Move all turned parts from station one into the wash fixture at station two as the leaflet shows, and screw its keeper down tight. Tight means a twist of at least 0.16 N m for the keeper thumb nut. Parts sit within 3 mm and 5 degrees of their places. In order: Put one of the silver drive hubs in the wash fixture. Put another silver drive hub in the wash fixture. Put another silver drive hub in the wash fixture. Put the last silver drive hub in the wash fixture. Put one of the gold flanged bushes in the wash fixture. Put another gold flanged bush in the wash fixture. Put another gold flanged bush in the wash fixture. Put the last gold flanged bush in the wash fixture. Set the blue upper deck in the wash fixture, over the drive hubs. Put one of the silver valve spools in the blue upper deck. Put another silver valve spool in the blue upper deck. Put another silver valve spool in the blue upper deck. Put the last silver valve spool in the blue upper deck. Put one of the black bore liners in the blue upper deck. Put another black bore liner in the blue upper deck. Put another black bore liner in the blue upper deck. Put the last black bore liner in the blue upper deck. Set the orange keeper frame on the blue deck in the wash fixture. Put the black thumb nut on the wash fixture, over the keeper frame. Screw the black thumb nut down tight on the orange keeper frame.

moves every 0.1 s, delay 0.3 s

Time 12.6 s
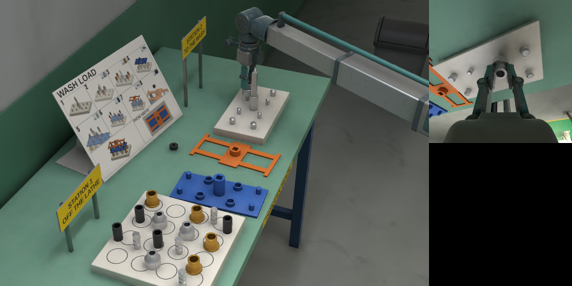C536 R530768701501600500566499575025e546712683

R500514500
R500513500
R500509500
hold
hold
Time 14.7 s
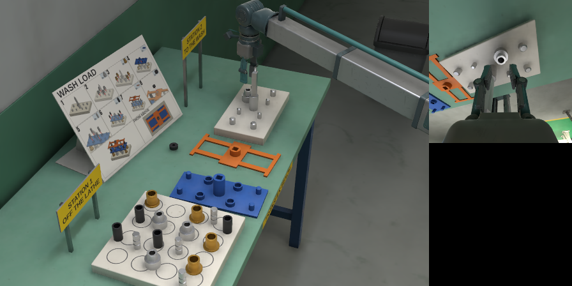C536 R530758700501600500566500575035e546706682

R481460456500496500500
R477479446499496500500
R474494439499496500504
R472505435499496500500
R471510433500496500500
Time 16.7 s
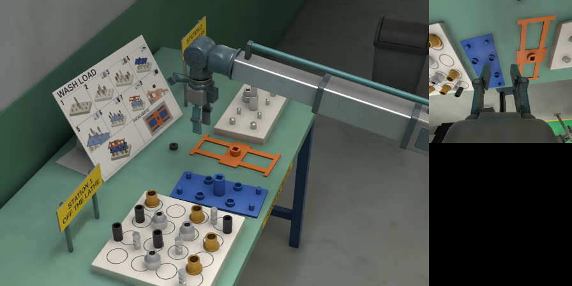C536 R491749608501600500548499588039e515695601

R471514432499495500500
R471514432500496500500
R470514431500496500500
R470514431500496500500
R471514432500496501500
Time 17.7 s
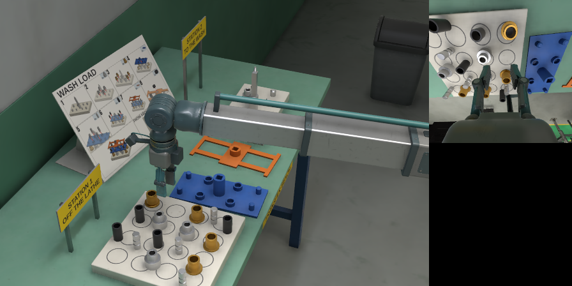C536 R469760555500600501538499593039e495705553

hold
hold
hold
hold
R500507501
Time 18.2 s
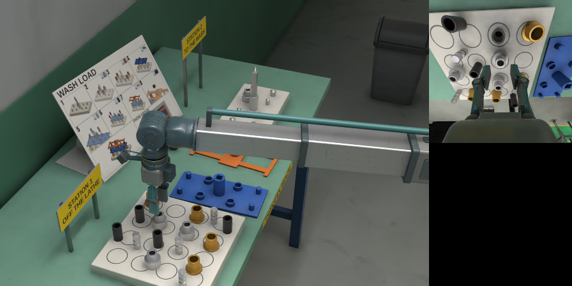C536 R466765547500600500536500593039e490709544

R500514502
R500521502
R500523501
R500521500
R500517500
R500510500
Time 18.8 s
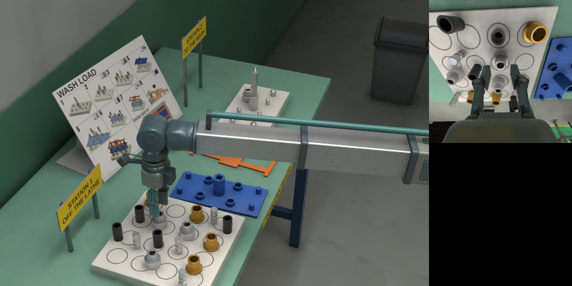C536 R466769547500600500536500593039e490712545

R500505500
hold
R500501500500500500460
hold
hold
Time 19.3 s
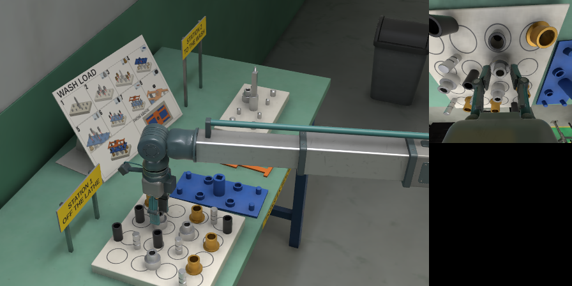C536 R466775547500600500536500593039e490718545

hold
hold
hold
R500499500
R500491500
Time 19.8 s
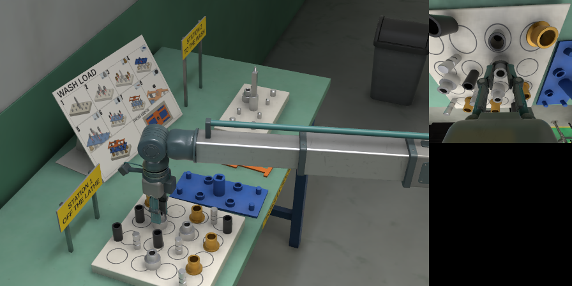C536 R466775547500600500536500593025e490718545

R500481500
R500467500
R500458500
R500460500
R500468500
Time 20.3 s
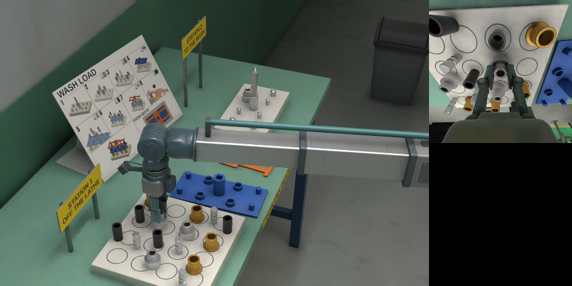C536 R465773547500600500536500593025e490716545

R500480500
hold
hold
hold
hold
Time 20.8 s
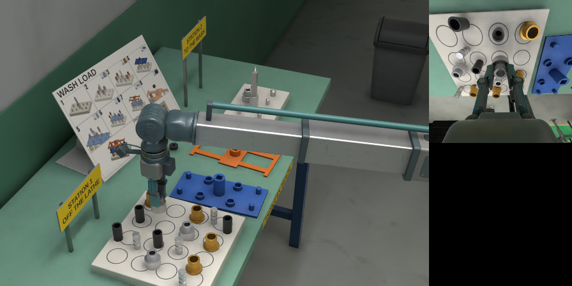C536 R465760547500600500536500593025e490705545

R502490502
R505482507
R513474521500501500500
R521472536500503500500
R528476551500505500500
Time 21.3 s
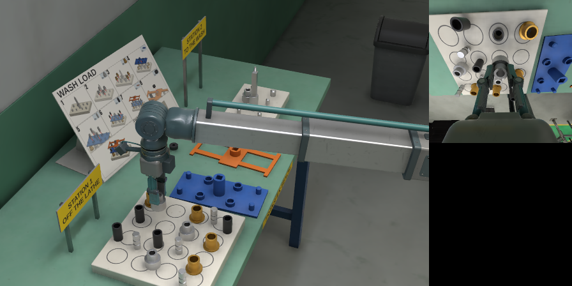C536 R465758547500600500536500593025e490704545

R534481560500507500500
R537485564500508500500
R538487566500508500500
R538488567500508500500
R538488567501508500500
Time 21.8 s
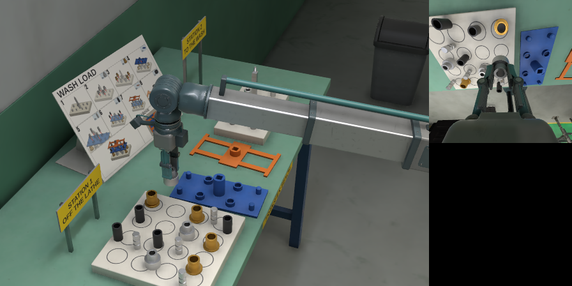C536 R475749564500600500541500591025e497695557

R538488566501508500500
R538487566501508500500
R538487566500508500500
R538488567500508500500
R538488567500508500500
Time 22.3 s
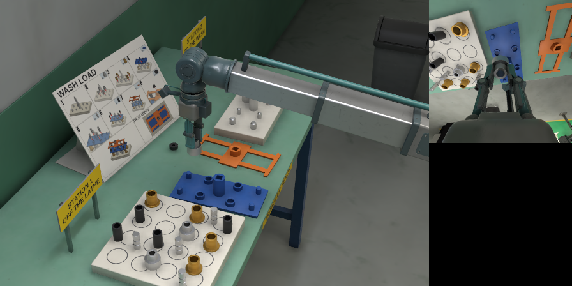C536 R488745587500600500550500586025e511691580

R538488567500508499500
R539488567500508499500
R539488567500508500500
R539488567500508500500
R538488567500508500500
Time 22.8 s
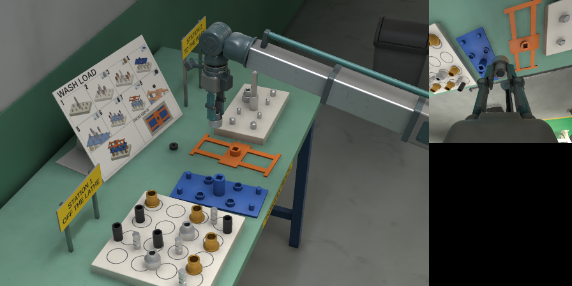C536 R504740617500600499560501580025e525687604

R538488567501508500500
R538488567501508500500
R538488566501508500500
R538487566500508500500
R538487566500508499500
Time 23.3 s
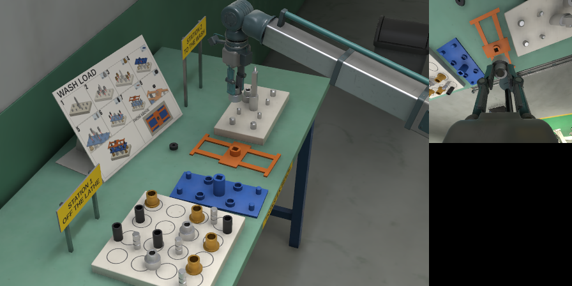C536 R518735643500600499569501573025e537683627

R538488567500508499500
R538493565500508499500
R536500563500508500500
R533516557500507500500
R528532550500507500500
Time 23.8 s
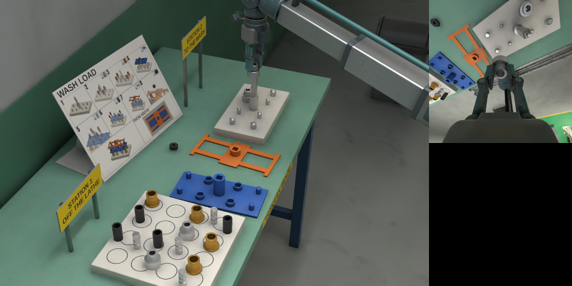C536 R533731670500600499576500565025e550679651

R522549539500506500500
R517561529501505500500
R512568519
R508570512
R504562506
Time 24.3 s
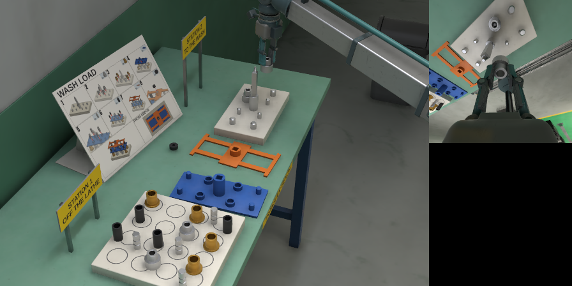C536 R544739689500600499582501558025e560686671

R502551503500500500500
R501536501
R500525500
R500518500
R500515500
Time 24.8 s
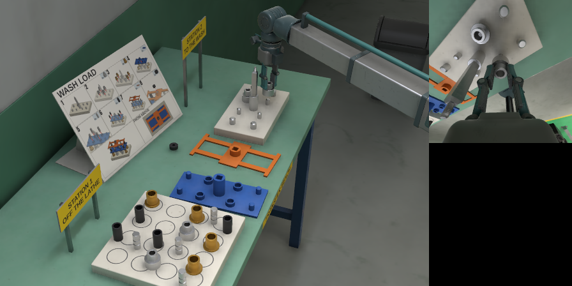C536 R547766694500600499583500556025e563708676

R500514500
R500512500
hold
hold
R500501500
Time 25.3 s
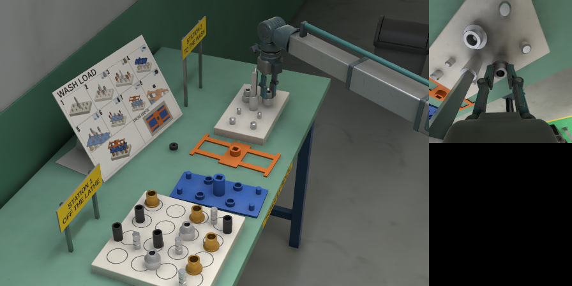C536 R547773695500600499583500556025e563716676

hold
hold
R500501500500500500510
hold
hold
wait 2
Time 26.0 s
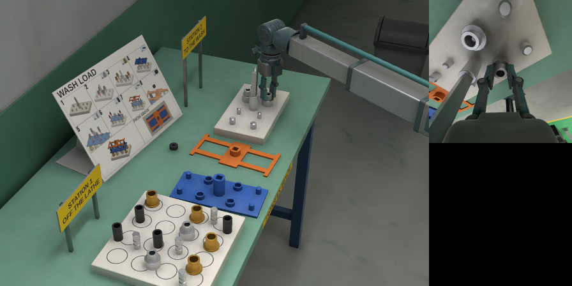C536 R547775694500600500583500556026e563718676

hold
R500495500
R500487500
R500472499
R500456499
R499442498
R499433496
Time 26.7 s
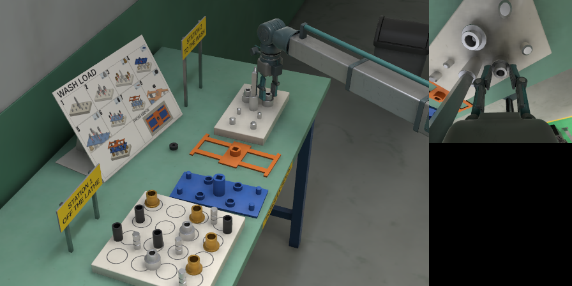C536 R547774695500600499583500556035e563717676

R497428493
R496426488500499500500
R493429482500497500500
R490434474500495500500
R486446466500494500500
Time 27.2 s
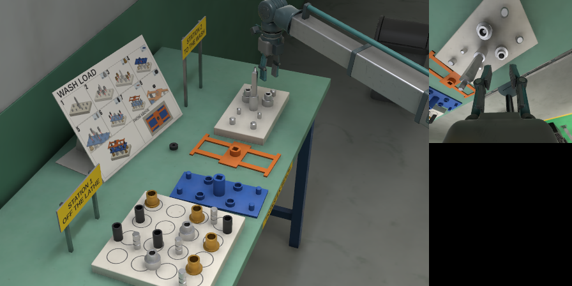C536 R546752693500600500583500556035e563698675

R482461457500494500500
R479480449500494500505
R475497441500493500500
R474509436500493500500
R472515433499492500500
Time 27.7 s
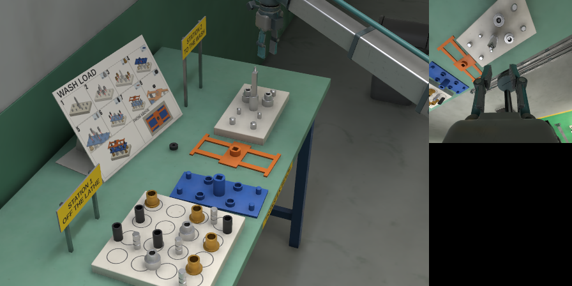C536 R542728683500600500580500560035e559676665

R472517432499492500500
R472518432500492500500
R472518432500493500500
R472518432500493500500
R472518431500493500500
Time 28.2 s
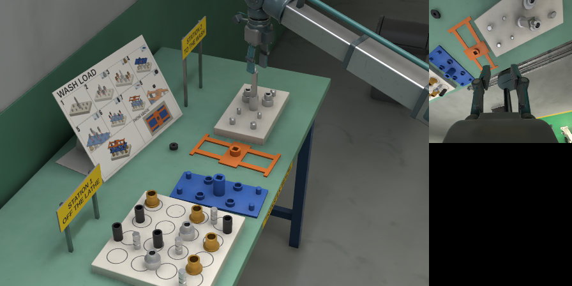C536 R532730658500600500573500568040e551678643

R472518431500492500500
R472518431499492500500
R472518432499492500500
R472518432499492500500
R472518431500493500500
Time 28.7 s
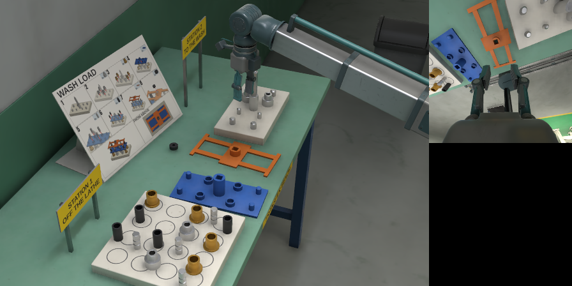C536 R522737631500600500566500575040e542685618

R472518431500493501500
R472518431500493501500
R472518432500492500500
R472518432500492500500
R472518432499492500500
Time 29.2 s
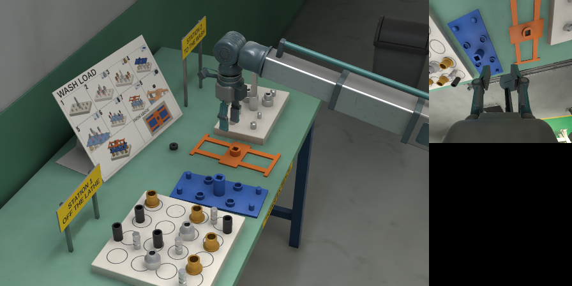C536 R511744604500600500558500581040e533691594

R472518432499492500500
R472518431499492500500
R472518431500493500500
R472518431500493500500
R472517432500493501500
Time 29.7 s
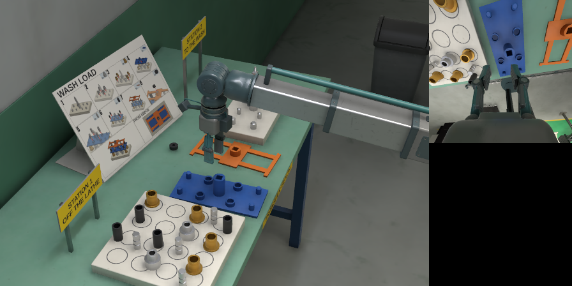C536 R500751577500600500549500587040e524697571

R473518435500493501500
R476520440499494501500
R481520452499495500500
R488519468
R493515482
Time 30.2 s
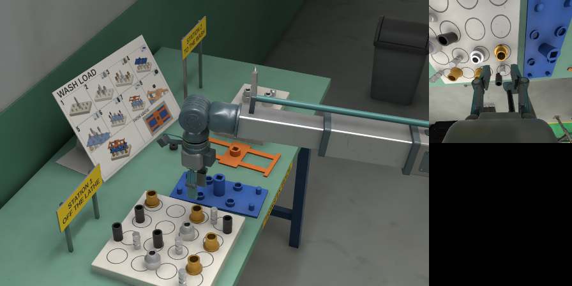C536 R489758550500600501540499592040e514703547

hold
hold
hold
hold
R500507501
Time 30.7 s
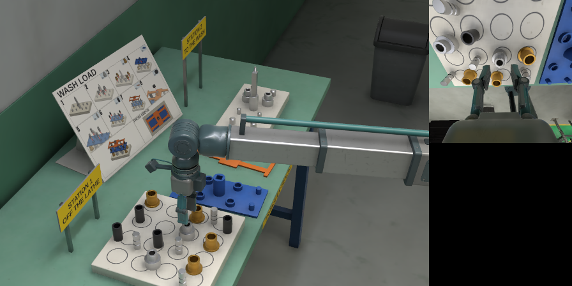C536 R484765537500600500536500593040e509709536

R499514501
R499521501
R499523500
R500521500
R500517500
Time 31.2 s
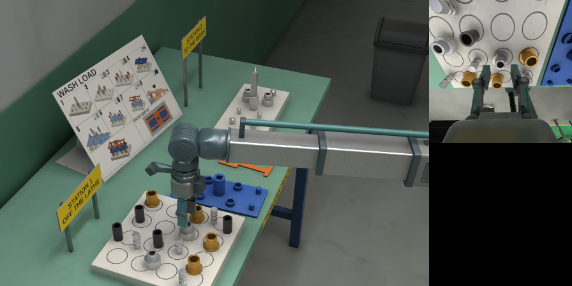C536 R484768537500600500536500593040e509711536

hold
R500505500
hold
R500501500500500500460
hold
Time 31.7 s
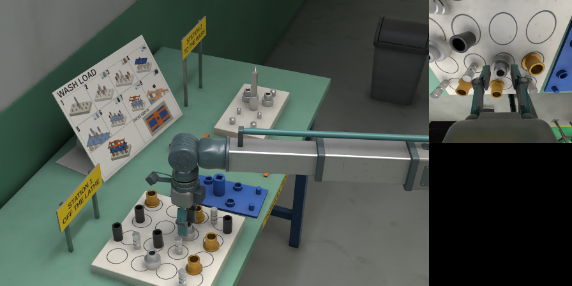C536 R484775537500600500536500593040e509718536

hold
hold
hold
hold
R500498500
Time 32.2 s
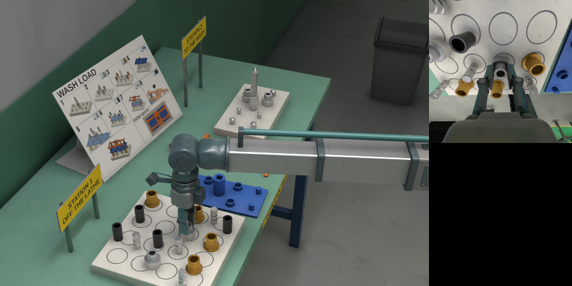C536 R484775537500600500536500593025e509718536

R500491500
R500481500
R500467500
R501458500
R500460500
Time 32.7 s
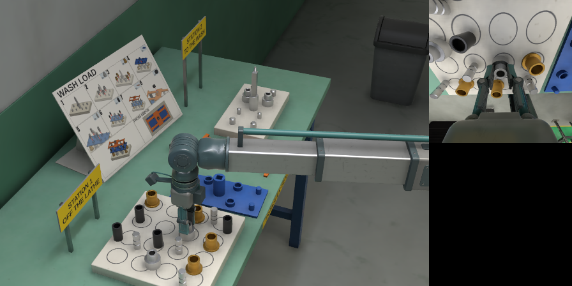C536 R484774537500600500536500593025e509718536

R500468500
R500481500
R500490500
hold
hold
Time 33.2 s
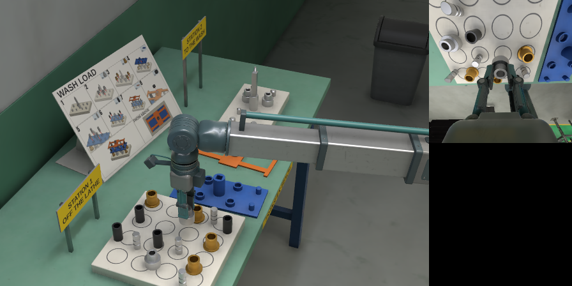C536 R484760537500600500536500593025e509706536

hold
hold
R502493505
R503489511
R507488526500499500500
R511492541500498500500
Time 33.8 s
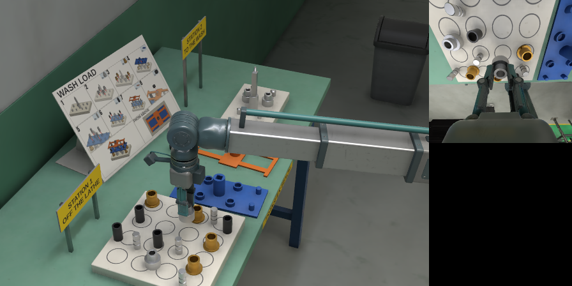C536 R484759537500600500536500593025e509704536

R515496555500496500500
R518499564500495500500
R520500568501495500500
R520501570501495500500
R520502571501495500500
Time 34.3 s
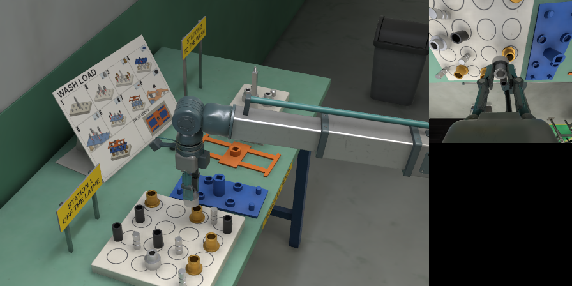C536 R487756550500600499534500594025e511701545

R520502572500495500500
R520502572500495500500
R520502571500495500500
R520502571500495500500
R520502571501495500500
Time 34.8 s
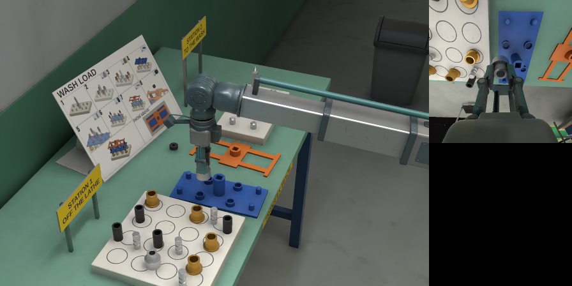C536 R495757578500600500527500596025e518702569

R520502572501495500500
R520502571501495500500
R520502571500495500500
R520502571500494500500
R521502571500495500500
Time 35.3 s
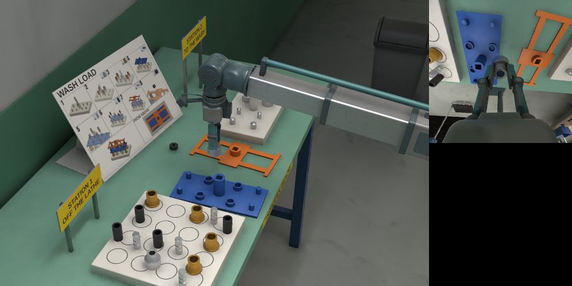C536 R502758606500600500520500598025e524703594

R521501571500495500500
R521501571501495500500
R520501572501495500500
R520502572501495500500
R520502572500495500500
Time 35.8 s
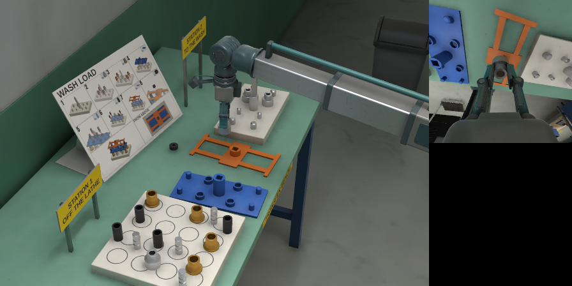C536 R509759632500600499514501599025e530704619

R520502571500495500500
R519503569500495500500
R518509562500495500500
R515515552
R510522536
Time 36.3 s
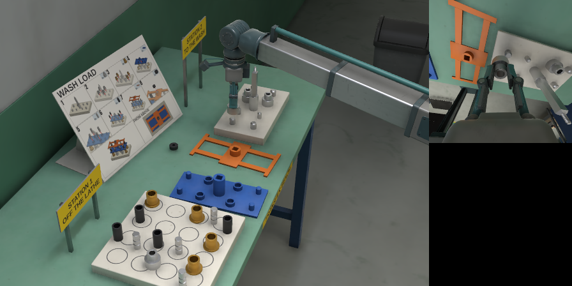C536 R516760660500600500507500600025e536705645

R506525521501499499500
R503523509
R501519503
R501515501
R500514500
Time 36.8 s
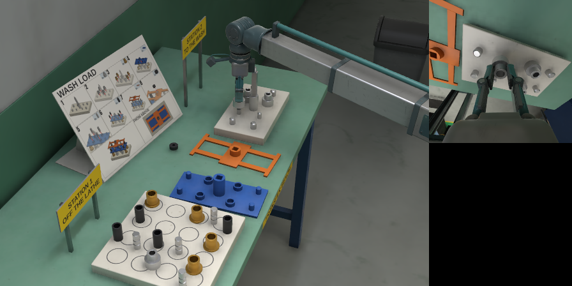C536 R521767680500600500502500600025e540710663

R500513500
R500511500
R500507500
hold
hold
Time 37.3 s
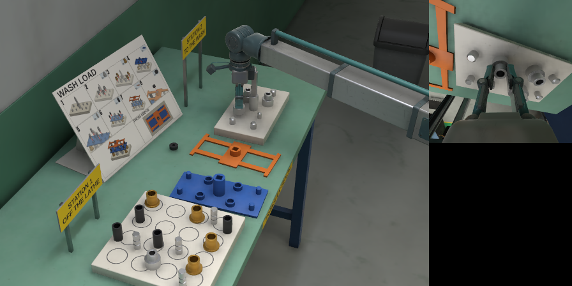C536 R522774680501600500502500600025e540717663

R500501500500500500510
hold
hold
hold
R500499500
R500492500
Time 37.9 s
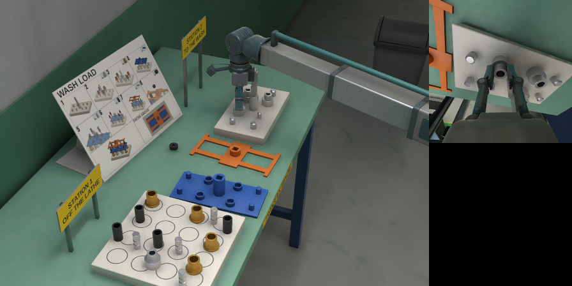C536 R522775680501600500502500600027e540718663

R500483499
R498477493
R495476485
R489481469500501500500
R483488454500503500500
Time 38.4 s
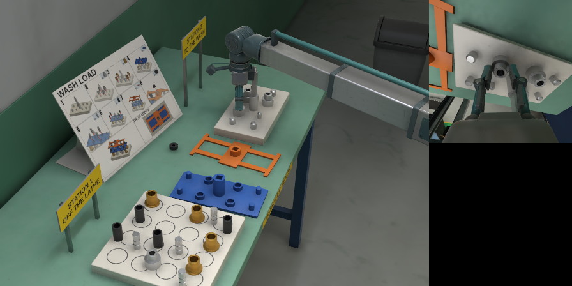C536 R522773680501600500502500600035e540717663

R479493441500504500500
R477496434500504500500
R475497431500504500500
R475498430500504500500
R475498430500504500500
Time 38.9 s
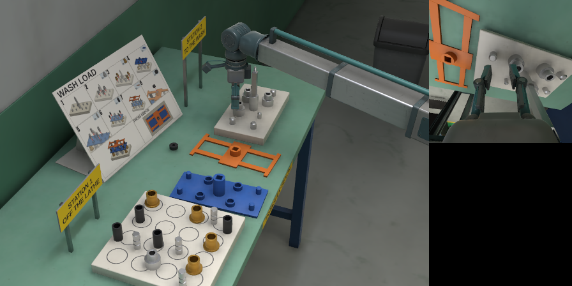C536 R517766668501600500504500600035e536711652

R475498430499504501505
R475498429499504501500
R475498429499505500500
R475498429500505500500
R475498429500505500500
